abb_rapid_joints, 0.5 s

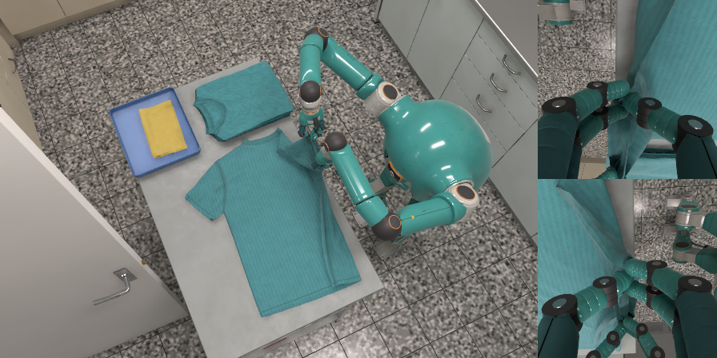R joints 139 95 -74 119 -53 97 63, 394 -234 178, 0 17 -98, -100 5 1, 0, tips 0 -5 143, 12 6 145, -12 6 145. L joints 139 31 -66 89 110 -93 -90, 409 -123 156, -1 -17 -99, 100 -5 0, 0, tips 0 4 142, 12 -6 145, -12 -6 144. Torso joints 341. Base. Camera 936 476 1794, -18 -36 -92, -88 47 -1
T_ROB_R: MoveAbsJ [139.3,95.0,-74.2,118.8,-53.4,96.8,63.4], vmax, fine, tool0;
T_ROB_R: g_MoveTo 0.0;
T_ROB_R: Set_thumb [0.0,-5.0,142.8];
T_ROB_R: Set_index [11.5,6.0,144.7];
T_ROB_R: Set_middle [-11.5,6.0,144.9];
T_ROB_L: MoveAbsJ [138.6,30.8,-66.3,88.7,110.4,-92.5,-90.2], vmax, fine, tool0;
T_ROB_L: g_MoveTo 0.0;
T_ROB_L: Set_thumb [0.0,4.4,142.2];
T_ROB_L: Set_index [11.5,-6.4,144.7];
T_ROB_L: Set_middle [-11.5,-5.7,144.2];
Set_torso [341.0];
Set_base [0.0,0.0,0.0];

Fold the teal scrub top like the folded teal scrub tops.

T_ROB_R: MoveAbsJ [142.2,94.7,-71.6,117.0,-50.2,101.3,65.1], vmax, fine, tool0;
T_ROB_R: g_MoveTo 0.2;
T_ROB_R: Set_thumb [0.0,6.0,136.8];
T_ROB_R: Set_index [11.5,-2.6,140.8];
T_ROB_R: Set_middle [-11.5,-3.3,140.8];
T_ROB_L: MoveAbsJ [139.3,30.7,-65.7,88.2,110.9,-93.3,-90.1], vmax, fine, tool0;
T_ROB_L: Set_thumb [0.0,-5.5,137.1];
T_ROB_L: Set_index [11.5,2.5,140.6];
T_ROB_L: Set_middle [-11.5,1.6,141.0];
